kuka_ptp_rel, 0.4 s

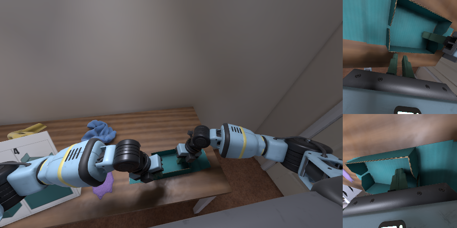R joints 76 41 -80 107 72 -63 61, 424 -97 15, -1 40 -92, 2 -92 -40, 0. L joints 85 30 -86 120 65 -73 91, 355 12 77, 1 -35 -94, 3 -94 35, 13. Torso joints 447. Base. Camera 170 -14 587, 73 -12 -68, -17 -99 0

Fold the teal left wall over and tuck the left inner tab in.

R: PTP_REL {A1 -0.05, A2 0.00, A3 -0.02, A4 -0.07, A5 0.02, A6 0.05, A7 -0.06}
R: GRIP(5.0)
L: PTP_REL {A1 3.42, A2 5.88, A3 -0.44, A4 -2.70, A5 4.79, A6 -5.57, A7 -7.68}
L: GRIP(63.9)
